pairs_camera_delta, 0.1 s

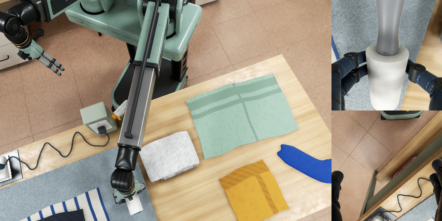R -489 -188 1006, 2 34 94, 91 38 -16, 126, tips 0 -75 146, 12 74 147, -12 74 147. L -140 336 998, -2 49 87, 92 -33 21, 44, tips 0 31 145, 12 -30 146, -12 -31 146. Camera 2008, -2 -34 -94

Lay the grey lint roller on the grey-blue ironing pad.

R: position x=+0 y=+0 z=+0 | L: position x=-6 y=+11 z=+29 rotation rx=+0.0 ry=+0.4 rz=+1.0 grip=-15 thumb thumb_x=+0 thumb_y=-16 thumb_z=-4 index index_x=+0 index_y=+11 index_z=-2 middle middle_x=+0 middle_y=+13 middle_z=-3
